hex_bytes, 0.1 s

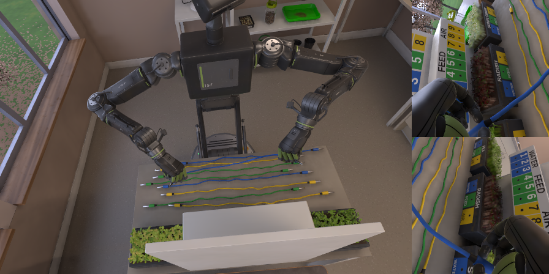R -206 857 357, -10 89 -45, 95 -5 -30, 2, tips 18 35 107, 19 57 108, 6 46 62, -10 43 56, -22 42 51. L 243 779 391, 21 89 -41, 89 0 46, 2, tips 20 -33 108, 19 -56 108, 6 -45 63, -10 -43 56, -22 -41 50. Base. Camera 1035, -8 83 55, 100 10 0

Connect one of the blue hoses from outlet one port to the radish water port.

854926831783810776FFF8008008008008008008008008008008008008008008007D67E37D88638148ABFFF800800800800800800800800800800800800800800800800800800
